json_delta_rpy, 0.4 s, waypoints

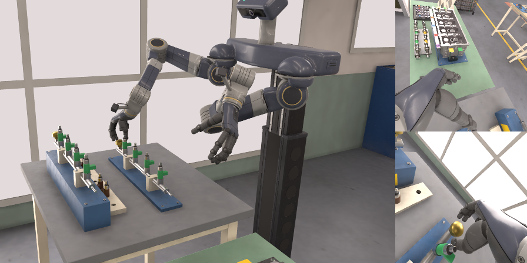R 496 -330 100, -1 -1 -100, 29 -96 0, 46, tips 14 16 124, 24 77 125, 6 78 125, -10 41 65, -21 39 59. L 475 268 273, 66 -31 -68, -6 -93 36, 96, tips 15 12 123, 21 -106 124, 4 -106 125, -13 -107 122, -28 -104 102. Base. Camera 1064 1146 647, -52 -80 -31, -85 53 4

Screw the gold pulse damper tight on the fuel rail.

{"right": {"position": {"x": -5.8, "y": -1.5, "z": 32.0}, "rotation": {"roll": -7.1, "pitch": -6.1, "yaw": 17.2}, "thumb": {"thumb_x": 0.6, "thumb_y": 0.4, "thumb_z": -0.3}, "index": {"index_x": 0.2, "index_y": 0.0, "index_z": -0.1}, "middle": {"middle_x": 0.0, "middle_y": -0.2, "middle_z": 0.0}, "ring": {"ring_x": -0.1, "ring_y": 0.0, "ring_z": 0.2}, "little": {"little_x": 0.4, "little_y": 0.1, "little_z": 0.4}}, "left": {"position": {"x": 0.2, "y": -0.7, "z": -0.1}}, "base": {"forward": -0.1, "left": 0.2, "turn_left": 0.0}}
